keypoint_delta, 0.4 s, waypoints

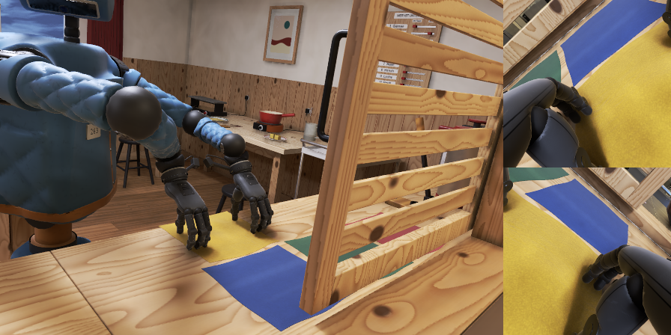R -99 423 888, 1 100 0, 69 -1 -73, 71, tips 16 2 123, 27 89 125, 6 91 124, -16 90 121. L 36 423 1013, 1 100 -1, -68 1 73, 72, tips 16 -2 123, 27 -90 125, 6 -90 124, -16 -89 121. Camera 439, 3 25 97, 99 -12 0

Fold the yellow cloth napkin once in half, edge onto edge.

R499503500509500489490501510t501506500i500492500m500493501r500492500 L500504501510500488489501511t500492500i499507499m500507500r500508500
